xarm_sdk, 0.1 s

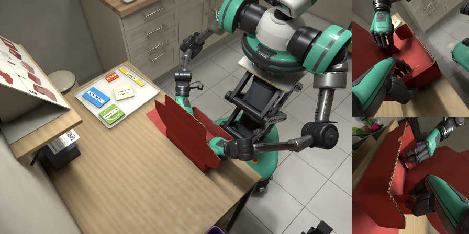R 533 -89 872, 56 -1 -83, 28 95 17, 0, tips 15 39 123, 20 52 125, 4 51 125, -12 52 120, -28 49 109. L 511 110 862, 0 1 -100, 5 100 1, 50, tips 16 -27 123, 21 -91 125, 4 -92 125, -12 -89 121, -27 -89 109. Base. Camera 965 363 1785, -41 -44 -80, -71 70 -3
right.set_servo_cartesian([532.6, -88.9, 872.0, 168.2, 32.3, 157.3])
right.set_gripper_position(0)
right.move_thumb(15.2, 39.5, 122.9)
right.move_index(20.3, 51.8, 125.2)
right.move_middle(3.6, 50.9, 125.4)
right.move_ring(-11.7, 51.6, 119.6)
right.move_little(-28.0, 49.2, 109.3)
left.set_servo_cartesian([510.8, 110.0, 862.5, 179.6, 0.2, 176.9])
left.set_gripper_position(444)
left.move_thumb(15.8, -26.6, 122.9)
left.move_index(20.8, -91.5, 125.4)
left.move_middle(4.1, -92.0, 125.0)
left.move_ring(-12.2, -89.1, 121.3)
left.move_little(-27.3, -89.3, 109.1)
base.move(0.0, 0.0, 0.0)

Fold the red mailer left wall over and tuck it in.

right.set_servo_cartesian([533.0, -88.2, 862.8, 168.8, 31.5, 157.9])
right.move_thumb(19.2, 58.5, 115.0)
right.move_index(19.1, 28.1, 112.3)
right.move_middle(3.9, 47.8, 124.1)
right.move_ring(-11.7, 51.5, 119.6)
right.move_little(-27.9, 49.2, 109.3)
left.set_servo_cartesian([512.7, 113.7, 860.1, 179.5, 0.1, 176.9])
left.set_gripper_position(419)
left.move_thumb(16.0, -26.8, 122.8)
left.move_index(20.8, -88.7, 125.6)
left.move_middle(4.1, -90.4, 125.0)
left.move_ring(-12.2, -88.4, 121.3)
left.move_little(-27.4, -89.8, 109.3)
base.move(0.1, 0.0, 0.0)
